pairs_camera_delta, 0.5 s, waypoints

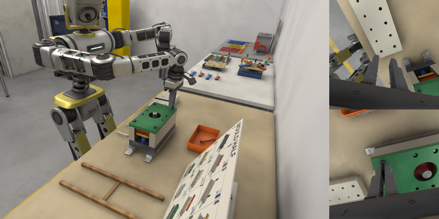R 32 -30 955, -10 87 49, -41 41 -81, 5. L -14 -176 1136, -7 88 47, 49 44 -75, 22. Base. Camera 1436, 6 -88 -47

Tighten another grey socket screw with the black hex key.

R: position x=-21 y=-23 z=-4 rotation rx=-2.6 ry=-16.7 rz=-5.9 grip=-5 | L: position x=+0 y=+0 z=+0 | base forward=+0 left=+0 turn_left=+0.0
